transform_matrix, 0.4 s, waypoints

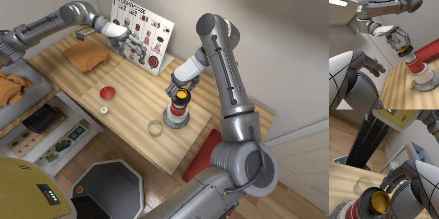R 625 -124 1044, 0 1 -100, -88 47 0, 56, tips 13 15 134, 26 87 135, 7 87 135, -11 43 71. L 647 158 1046, 14 -45 -88, -26 84 -47, 99, tips 9 7 133, 26 -109 135, 7 -109 135, -11 -43 71. Base. Camera 324 -247 1537, 36 24 -90, 60 -80 3
right matrix: -0.470 -0.883 0.003 0.625 -0.883 0.470 0.008 -0.124 -0.009 0.001 -1.000 1.044; gripper: 0.056; thumb: 0.013 0.015 0.134; index: 0.026 0.087 0.135; middle: 0.007 0.087 0.135; ring: -0.011 0.043 0.071
left matrix: -0.956 -0.259 0.137 0.647 -0.293 0.844 -0.448 0.158 0.000 -0.469 -0.883 1.046; gripper: 0.099; thumb: 0.009 0.007 0.133; index: 0.026 -0.109 0.135; middle: 0.007 -0.109 0.135; ring: -0.011 -0.043 0.071
base: 0.000 0.000 0.000

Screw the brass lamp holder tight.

right matrix: -0.337 -0.941 -0.004 0.623 -0.941 0.337 -0.003 -0.125 0.005 0.003 -1.000 1.040; gripper: 0.025; thumb: 0.014 0.026 0.134; index: 0.026 0.075 0.135; middle: 0.007 0.076 0.135
left matrix: -0.956 -0.259 0.137 0.647 -0.293 0.844 -0.449 0.158 0.000 -0.470 -0.883 1.047; index: 0.026 -0.108 0.135; ring: -0.011 -0.044 0.071
